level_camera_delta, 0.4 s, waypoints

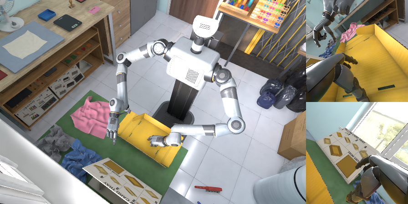R -158 1164 450, -6 87 -49, -9 -49 -87, 53, tips 16 -1 124, 28 93 125, 6 44 75, -13 40 67. L 121 1260 458, -1 100 0, 96 1 -27, 70, tips 17 12 122, 29 -106 123, 6 -44 75, -13 -40 67. Base. Camera 1274, 7 84 53, 100 -8 0

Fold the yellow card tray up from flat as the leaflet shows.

R491553501500494500499t501501500i500500500m500500500r500500500 L505514500499500497485t501494502i498515503m500500500r500500500
